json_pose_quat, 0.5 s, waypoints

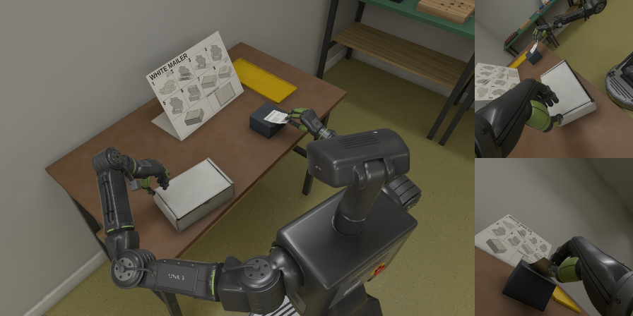R 589 -335 969, 87 24 -43, 41 11 91, 0, tips 15 44 123, 21 54 125, 4 55 125, -12 51 121, -27 52 109. L 525 263 1033, -5 -1 -100, -12 99 0, 24, tips 15 -27 124, 21 -66 126, 4 -66 125, -12 -67 122, -27 -69 109. Base. Camera -189 434 1984, 54 -36 -76, -56 -83 0
{"right": {"position": [0.589, -0.335, 0.969], "rotation": [0.325, 0.511, 0.672, 0.427], "gripper": 0.000, "thumb": [0.015, 0.044, 0.123], "index": [0.021, 0.054, 0.125], "middle": [0.004, 0.055, 0.125], "ring": [-0.012, 0.051, 0.121], "little": [-0.027, 0.052, 0.109]}, "left": {"position": [0.525, 0.263, 1.033], "rotation": [0.026, 0.060, -0.998, 0.003], "gripper": 0.024, "thumb": [0.015, -0.027, 0.124], "index": [0.021, -0.066, 0.126], "middle": [0.004, -0.066, 0.125], "ring": [-0.012, -0.067, 0.122], "little": [-0.027, -0.069, 0.109]}, "base": [0.000, 0.000, 0.000]}

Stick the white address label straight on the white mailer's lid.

{"right": {"position": [0.561, -0.312, 1.036], "thumb": [0.017, 0.059, 0.116], "index": [0.020, 0.043, 0.121], "middle": [0.004, 0.050, 0.123], "ring": [-0.012, 0.049, 0.121], "little": [-0.027, 0.051, 0.109]}, "left": {"position": [0.525, 0.262, 1.033], "thumb": [0.015, -0.027, 0.125], "middle": [0.004, -0.066, 0.126]}}
